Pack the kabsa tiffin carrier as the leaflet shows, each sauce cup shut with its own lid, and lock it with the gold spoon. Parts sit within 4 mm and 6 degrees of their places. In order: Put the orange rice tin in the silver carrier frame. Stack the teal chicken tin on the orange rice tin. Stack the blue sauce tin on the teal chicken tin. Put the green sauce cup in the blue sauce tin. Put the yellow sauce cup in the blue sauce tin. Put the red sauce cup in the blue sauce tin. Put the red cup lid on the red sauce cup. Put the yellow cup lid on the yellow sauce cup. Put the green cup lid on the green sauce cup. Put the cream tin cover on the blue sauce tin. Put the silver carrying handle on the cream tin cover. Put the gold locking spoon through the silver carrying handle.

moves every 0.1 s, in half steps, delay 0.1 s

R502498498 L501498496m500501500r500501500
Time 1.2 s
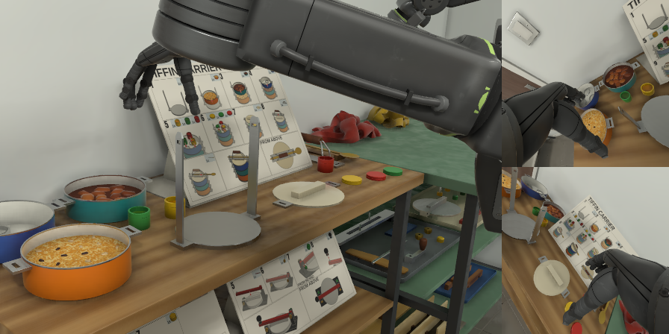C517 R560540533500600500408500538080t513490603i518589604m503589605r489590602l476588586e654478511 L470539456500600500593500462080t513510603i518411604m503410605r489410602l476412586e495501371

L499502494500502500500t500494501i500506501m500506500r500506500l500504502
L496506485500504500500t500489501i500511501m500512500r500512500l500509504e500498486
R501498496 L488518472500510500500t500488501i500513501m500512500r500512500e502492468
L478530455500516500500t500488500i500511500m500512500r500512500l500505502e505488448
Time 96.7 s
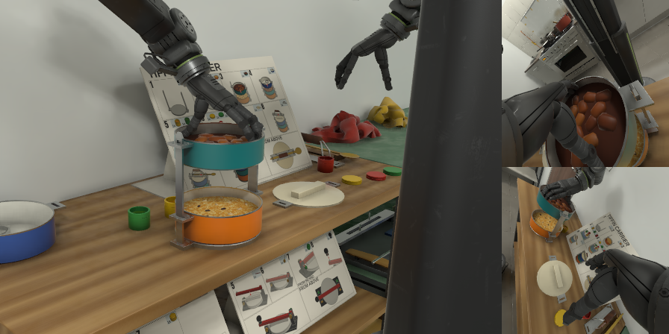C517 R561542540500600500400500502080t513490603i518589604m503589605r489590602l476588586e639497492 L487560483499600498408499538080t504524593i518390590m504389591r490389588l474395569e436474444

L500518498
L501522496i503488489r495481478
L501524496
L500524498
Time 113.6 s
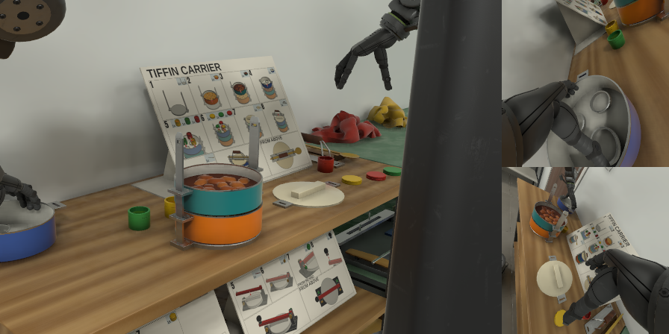C517 R560542540500600500400500502080t513490603i518589604m503589605r489590602l476588586e639497492 L403594464500600501472501404080t512525593i518391590m503391592r490392589l474395569e437498411

Lt503514488m500494496r498493495
Lt503515487i500497498m500493496r498493494
Lt503516486r498492494
Lt503517485r498492493
Lt503518483i500496497r497491493
Lt503519482m500492495
L502494498t504519481r497490492e501502494
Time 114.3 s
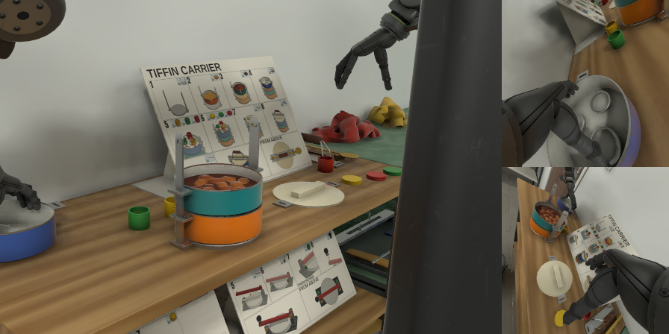C517 R560542540500600500400500502080t513490603i518589604m503589605r489590602l476588586e639497492 L403594464500600501472501404080t512525593i518391590m503391592r490392589l474395569e437498411

L502490498t504520480m500491495
L502484498t504521479r497489491
L503480496t504522477i500495496m500491494
L502478498t504522476m500490494r496488490e494488485
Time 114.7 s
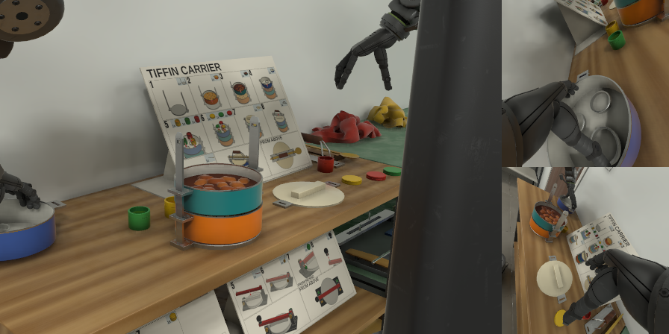C517 R560542540500600500400500502080t513490603i518589604m503589605r489590602l476588586e639497492 L403593464500600501472501404080t512525593i517391590m503391592r490392589l474395569e436498410

L501478496t505523475
L503480496t505523473m500490493r496487489
L502480498t505524472i501494495m500489493
L502484498t504524472r496486488e497494490
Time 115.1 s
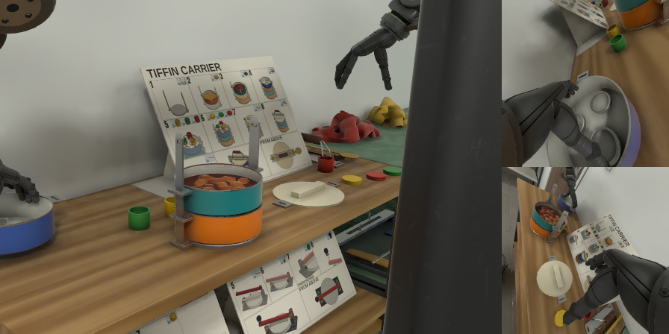C517 R560542540500600500400500502080t513490603i518589604m503589605r489590602l476588586e639497492 L403590464500600501472500404080t511525593i517391590m503391592r490392589l474395569e435496407

L502488498t505524471
Lt505524472i501493495m500488492r495485487
Lt505524472
Lt506524472i502492494r495485487
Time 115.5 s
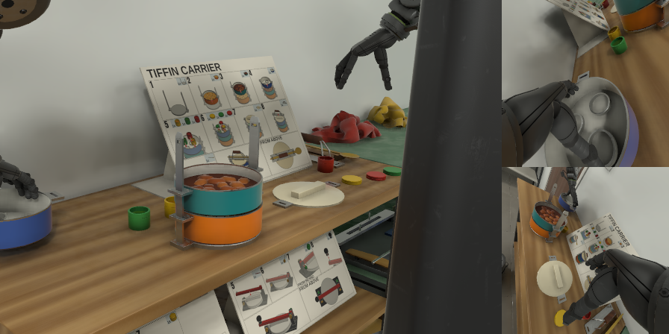C517 R560542540500600500400500502080t513490603i518589604m503589605r489590602l476588586e639497492 L403589464500600501472501404080t506526592i517392591m503391592r490391589l474395569e434495405

Lt506524472m500487491r495485486
Li502491493
Li503491493r495485486
hold
